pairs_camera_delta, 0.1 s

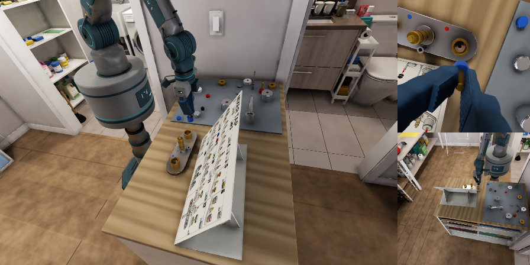R -35 -87 753, 9 70 70, 27 -70 66, 9. Base. Camera 615, -8 -71 -70

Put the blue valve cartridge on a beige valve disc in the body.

position x=-27 y=+26 z=-25 rotation rx=-0.2 ry=-0.1 rz=+0.8 grip=-3 | base forward=+0 left=+0 turn_left=+0.0
